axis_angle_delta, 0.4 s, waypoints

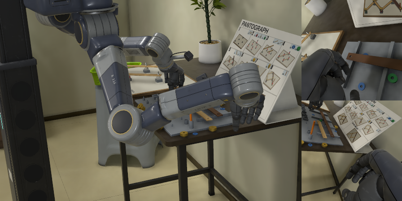R 354 -472 128, 6 30 -95, 70 66 26, 20, tips 15 30 124, 21 64 126, 4 64 125, -12 65 122, -28 67 109. L 467 65 41, 0 0 -100, -78 -63 0, 18, tips 17 -23 107, 17 -69 108, 6 -44 74, -10 -40 66, -22 -40 60. Base. Camera -366 -1489 629, 40 86 -33, 90 -44 -6

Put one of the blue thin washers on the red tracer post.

right position: 0.0 0.0 0.0; thumb: 0.0 -0.1 0.0; index: 0.0 0.0 0.0; middle: 0.0 0.1 0.0; ring: 0.0 0.0 0.0; little: 0.0 0.0 0.0
left position: 0.0 0.0 -1.5; rotation: 0.11 0.11 -0.99 0.5; gripper: 1.5; thumb: 0.0 -0.2 -0.1; index: 0.0 0.0 -0.1; middle: 0.0 0.0 0.0; ring: 0.0 0.0 0.0; little: 0.0 0.0 0.0
base: 0.0 0.0 0.0
